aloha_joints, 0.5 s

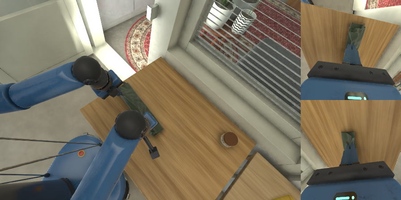R joints -21 -9 117 -7 -89 -70, 429 -111 105, 34 0 -94, -94 0 -34, 2. L joints -26 -7 117 -9 -92 -66, 428 86 114, 34 1 -94, 94 0 34, 2. Torso joints 733. Base. Camera 293 -200 679, 35 27 -90, 76 -65 9
[-0.450, -0.129, 2.042, -0.157, -1.598, -1.150, 0.02, -0.368, -0.163, 2.044, -0.123, -1.553, -1.218, 0.02, 0.733, 0.000, 0.000, 0.000]

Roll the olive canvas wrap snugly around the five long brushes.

[-0.488, -0.212, 1.985, -0.168, -1.466, -1.092, 0.00, -0.403, -0.235, 1.982, -0.135, -1.424, -1.168, 0.00, 0.733, 0.000, 0.000, 0.000]
